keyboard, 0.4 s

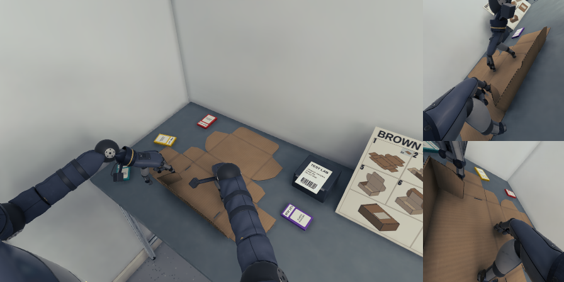R -36 790 579, 0 100 3, -19 -3 98, 96, tips 16 -9 122, 21 106 124, 4 107 126, -13 107 122, -28 104 102. L -247 747 598, 14 99 5, -95 15 -29, 51, tips 15 -3 124, 15 -94 126, 7 -44 74, -10 -40 66, -22 -39 59. Base. Camera 1655, -6 69 72, 100 9 0

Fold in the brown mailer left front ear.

R> x10 middle 0 0 -1 L> d6 f1 s9 q3 x18 thumb 2 -13 -17 index 1 15 -17
